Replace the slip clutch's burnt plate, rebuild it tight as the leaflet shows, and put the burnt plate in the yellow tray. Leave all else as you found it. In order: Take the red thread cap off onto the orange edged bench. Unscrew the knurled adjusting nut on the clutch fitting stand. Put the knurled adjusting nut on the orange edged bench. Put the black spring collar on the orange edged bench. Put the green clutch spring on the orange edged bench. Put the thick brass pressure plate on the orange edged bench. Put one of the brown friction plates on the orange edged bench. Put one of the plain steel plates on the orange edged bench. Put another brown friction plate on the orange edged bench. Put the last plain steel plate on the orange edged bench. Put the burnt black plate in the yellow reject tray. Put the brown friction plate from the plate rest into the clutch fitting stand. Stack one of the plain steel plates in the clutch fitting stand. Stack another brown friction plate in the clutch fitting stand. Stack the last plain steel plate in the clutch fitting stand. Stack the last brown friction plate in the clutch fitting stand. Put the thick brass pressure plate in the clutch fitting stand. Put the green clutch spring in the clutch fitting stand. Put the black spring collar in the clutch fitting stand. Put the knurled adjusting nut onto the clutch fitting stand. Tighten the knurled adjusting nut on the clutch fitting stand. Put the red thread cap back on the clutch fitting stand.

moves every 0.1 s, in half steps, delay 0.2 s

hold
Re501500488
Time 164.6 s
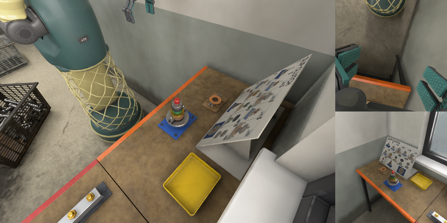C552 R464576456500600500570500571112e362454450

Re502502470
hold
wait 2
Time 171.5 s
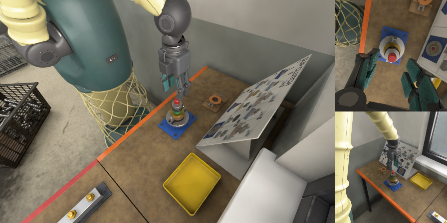C552 R502596348500600500571500430050e419457378

R500536498498496500500
R500532498
R500528500500498500500
R500524502
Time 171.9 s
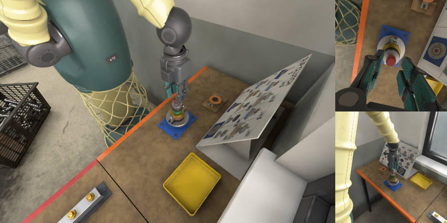C552 R502602347500600500573500432037e423459376

R500516502
R500508504
R500504504
hold
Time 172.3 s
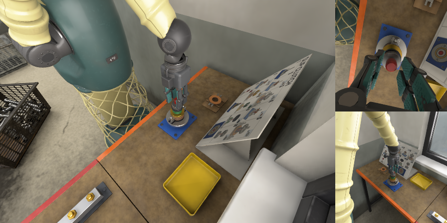C552 R502608347500600500574500432037e426461375

hold
hold
R502498500500500500491
R502498500500500500474
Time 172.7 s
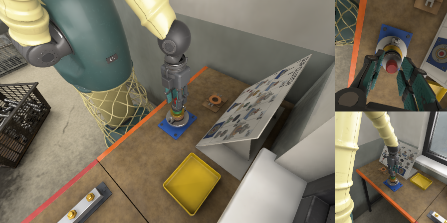C552 R502608348500600500573500432037e426461375

R502500500
hold
hold
hold
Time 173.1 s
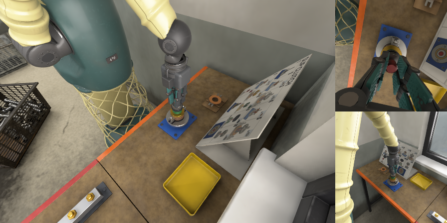C552 R502608348500600500573500432019e426461375

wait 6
R502498500
hold
R502496500
hold
R500494500
R500492500
R500490502
R500496502
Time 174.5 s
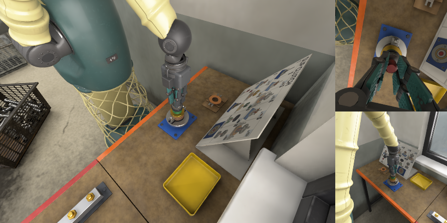C552 R502608348500600500574500432019e426461376

R500498502
R500498500
R500496500e494498494
R498496500
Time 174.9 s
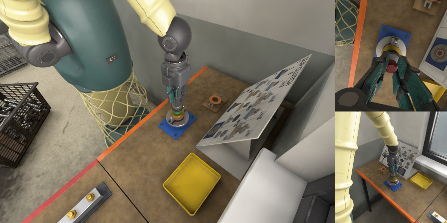C552 R503606348500600500573500432019e425461376

R498498500
R500496500
R502494502
R500492502
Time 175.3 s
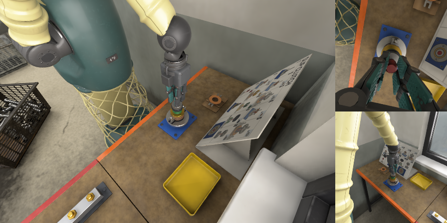C552 R502606348500600500573500432019e425460375

R498492500
R498492500
R500490500
R500492502
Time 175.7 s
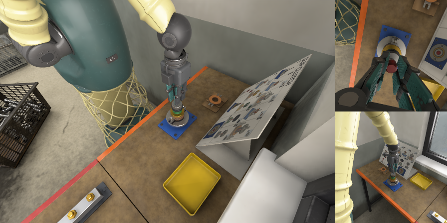C552 R502604348500600500573500432019e424460376

R500496502
hold
hold
R500496492
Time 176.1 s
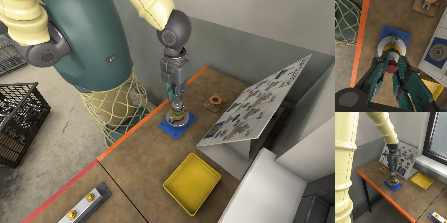C552 R502603348500600500573500432019e423459376

R501492484
R500492466
R497494448
R496498434
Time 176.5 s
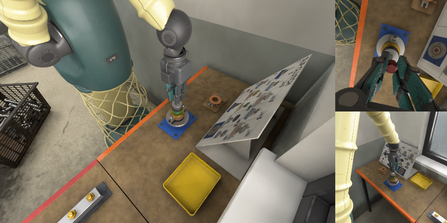C552 R502602345500600500574500432019e422459375

R494504426e497510452
R492516427
R494530434
R497544446498502500500
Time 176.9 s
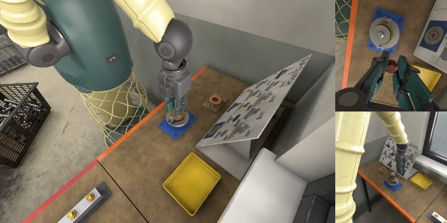C552 R501602330500600500574500432019e421461366

R501556454
R502564458e531534456
R502566466
R500566474
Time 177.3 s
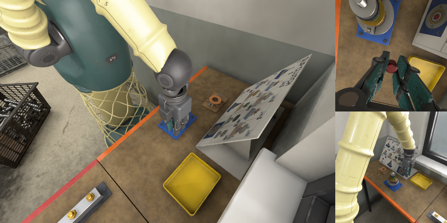C552 R501613319500600500573500432019e426466357

R499562482
R498558492
R498556500
R500554502
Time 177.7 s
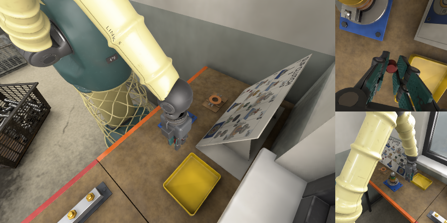C552 R501629313500600500573500432019e435476347

R504552502
R504538500
R502522498
R500508498
